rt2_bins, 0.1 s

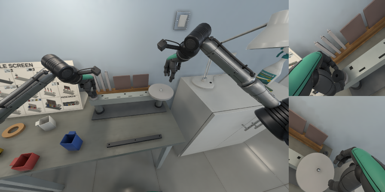R 595 -205 242, 0 0 -100, 100 -2 0, 42, tips 15 18 124, 24 76 125, 6 76 125, -10 40 66, -21 39 60. L 600 193 160, 0 0 -100, -100 2 0, 18, tips 17 -26 124, 14 -73 126, 7 -45 69, -10 -41 62, -22 -41 57. Base. Head -8 30. Camera 179 -13 493, 74 -12 -66, -14 -99 3

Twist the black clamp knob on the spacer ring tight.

0 128 128 128 128 128 128 142 128 128 128 128 128 128 128 128 128 128 128 128 128 128 128 128 128 128 128 128 128 254 126 126 128 129 130 127 128 128 128 128 128 128 128 128 128 128 128 128 128 128
